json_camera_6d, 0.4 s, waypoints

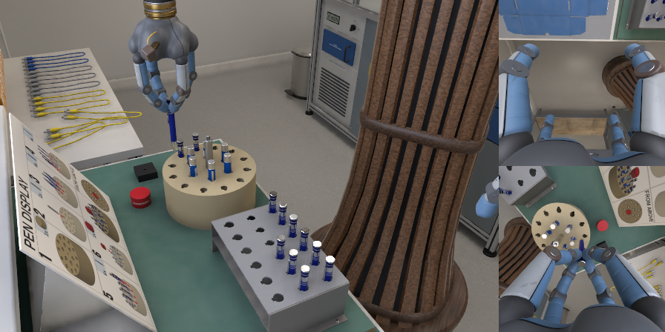R -167 -133 933, -1 83 55, -67 -41 62, 9, tips 0 -14 178, 13 0 178, 0 15 178, -15 0 178. L 391 68 506, -1 83 56, -95 -19 26, 195, tips 0 110 179, 110 0 179, 0 -110 179, -110 0 179. Camera 1482, 1 -83 -56
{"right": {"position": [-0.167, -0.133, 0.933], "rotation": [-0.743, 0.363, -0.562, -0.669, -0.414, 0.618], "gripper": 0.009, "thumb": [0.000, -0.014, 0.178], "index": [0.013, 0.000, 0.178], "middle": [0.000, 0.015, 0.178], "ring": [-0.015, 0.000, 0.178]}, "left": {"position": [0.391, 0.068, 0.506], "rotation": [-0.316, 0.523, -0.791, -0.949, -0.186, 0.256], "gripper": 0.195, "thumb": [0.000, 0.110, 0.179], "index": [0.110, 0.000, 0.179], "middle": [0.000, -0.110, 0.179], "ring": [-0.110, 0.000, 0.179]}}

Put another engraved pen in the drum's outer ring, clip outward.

{"right": {"position": [-0.178, -0.112, 0.959], "rotation": [-0.754, 0.359, -0.551, -0.657, -0.426, 0.622], "gripper": 0.000, "thumb": [0.000, -0.008, 0.175], "index": [0.005, 0.001, 0.174], "middle": [-0.001, 0.006, 0.174], "ring": [-0.007, -0.001, 0.174]}, "left": {"position": [0.391, 0.069, 0.505], "rotation": [-0.316, 0.524, -0.791, -0.949, -0.186, 0.256], "gripper": 0.195, "thumb": [0.000, 0.110, 0.179], "index": [0.110, 0.000, 0.179], "middle": [0.000, -0.110, 0.179], "ring": [-0.110, 0.000, 0.179]}}
